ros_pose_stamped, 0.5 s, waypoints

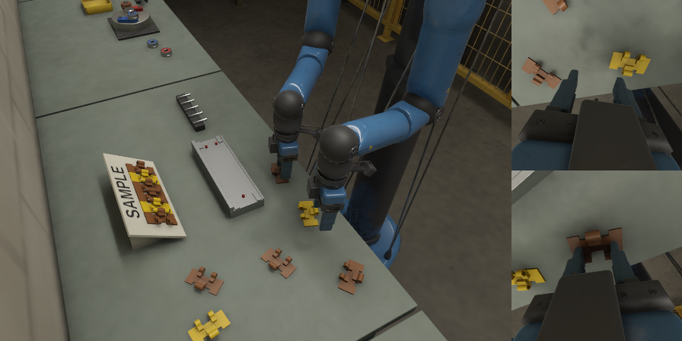R 314 63 19, 0 0 -100, -21 -98 0, 43. L 320 297 87, 0 -1 -100, -27 -96 0, 58. Base. Camera 667 756 797, -25 -65 -71, -94 35 0
right_pose: {position: {x: 0.3141, y: 0.0634, z: 0.0194}, orientation: {x: -0.995, y: 0.104, z: 0.001, w: 0.001}}
right_gripper: {position: 0.0426}
left_pose: {position: {x: 0.3199, y: 0.2970, z: 0.0871}, orientation: {x: 0.991, y: -0.136, z: 0.002, w: 0.003}}
left_gripper: {position: 0.0580}
base: {forward: 0.0000, left: 0.0000, turn_left: 0.000}

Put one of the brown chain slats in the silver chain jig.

right_pose: {position: {x: 0.3347, y: 0.0702, z: 0.0522}, orientation: {x: -0.978, y: 0.207, z: 0.000, w: 0.002}}
right_gripper: {position: 0.0326}
left_pose: {position: {x: 0.3199, y: 0.2964, z: 0.0869}, orientation: {x: 0.991, y: -0.136, z: 0.002, w: 0.001}}
